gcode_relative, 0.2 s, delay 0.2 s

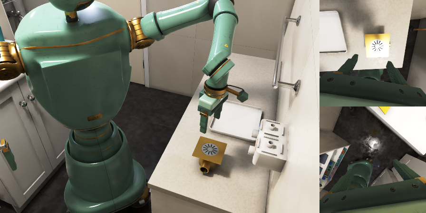R 445 -330 230, 0 0 -100, 0 -100 0, 110. L 491 321 178, 1 0 -100, 43 -90 0, 80. Camera 1015 -121 781, -70 34 -63, 44 90 -1

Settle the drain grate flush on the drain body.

M2
